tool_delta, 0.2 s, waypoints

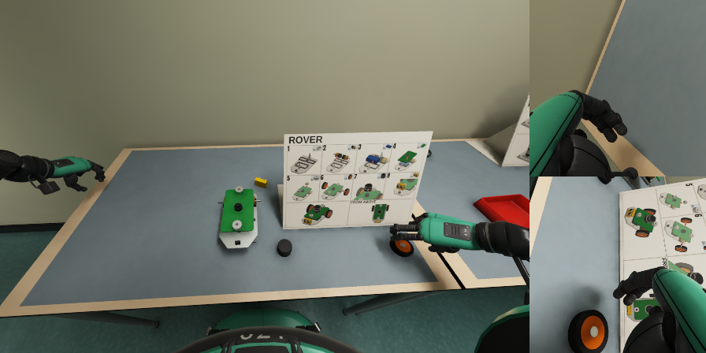R 411 478 199, 10 96 26, -92 -1 40, 78, tips 15 0 125, 24 93 125, 6 93 125, -9 40 66, -21 39 59. L -608 471 404, -27 96 12, -41 0 -91, 37, tips 15 -21 124, 23 -72 125, 7 -72 125, -10 -40 66, -22 -39 59. Base. Head -2 42. Camera 1341, 0 73 68, 100 0 0

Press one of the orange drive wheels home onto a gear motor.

R500500500500500500501t500500500i500500500m500500500r500500500l500500500 L500500500500500500501t500501499i500500500m500500500r500500500l500500500 B500500500
